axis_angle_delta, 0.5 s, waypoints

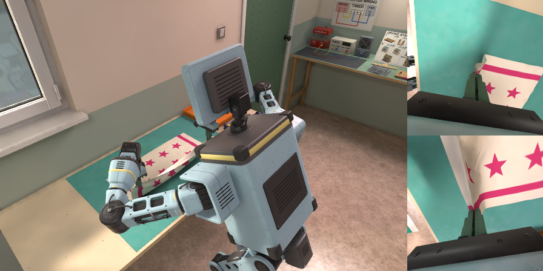R 479 -234 114, 0 0 -100, 100 0 0, 3. L 477 274 126, 0 0 -100, 100 -1 0, 3. Base. Camera -413 755 1091, 56 -59 -58, -74 -68 -2

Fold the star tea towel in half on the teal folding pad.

right position: 0.0 0.0 0.0; gripper: 0.4
left position: 0.0 0.0 0.0; gripper: 0.4
base: 7.2 0.0 0.1
